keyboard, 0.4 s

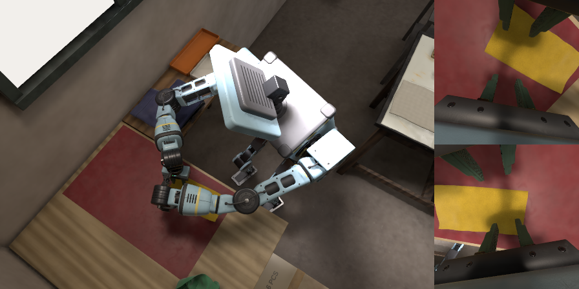R -174 1287 437, 1 99 -13, -98 3 19, 36. L -195 1286 335, 6 99 11, 98 -4 -19, 36. Base. Camera 1364, 0 90 44, 100 0 0

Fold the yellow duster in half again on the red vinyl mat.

B 11 58 -9.5
